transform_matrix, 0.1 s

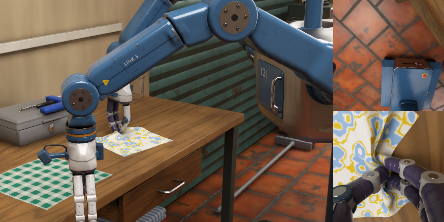R 507 -374 31, 4 -6 -100, 52 -85 7, 0, tips 0 -8 146, 12 4 148, -12 5 147. L 660 225 70, 0 0 -100, 0 -100 0, 126, tips 0 75 145, 12 -74 147, -12 -74 147. Camera 717 1200 567, -21 -93 -29, -98 22 1
right matrix: 0.856 0.516 0.036 0.507 0.517 -0.854 -0.056 -0.374 0.001 0.067 -0.998 0.031; gripper: 0.000; thumb: 0.000 -0.008 0.146; index: 0.012 0.004 0.148; middle: -0.012 0.005 0.147
left matrix: 1.000 0.001 0.000 0.660 0.001 -1.000 0.001 0.225 0.000 -0.001 -1.000 0.070; gripper: 0.126; thumb: 0.000 0.075 0.145; index: 0.012 -0.074 0.147; middle: -0.012 -0.074 0.147

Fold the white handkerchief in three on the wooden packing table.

right matrix: 0.855 0.513 0.080 0.499 0.519 -0.846 -0.123 -0.362 0.004 0.147 -0.989 0.037; thumb: 0.000 0.002 0.142; index: 0.012 -0.005 0.144; middle: -0.012 -0.002 0.144
left matrix: 1.000 0.001 0.002 0.660 0.001 -1.000 0.001 0.225 0.002 -0.001 -1.000 0.070
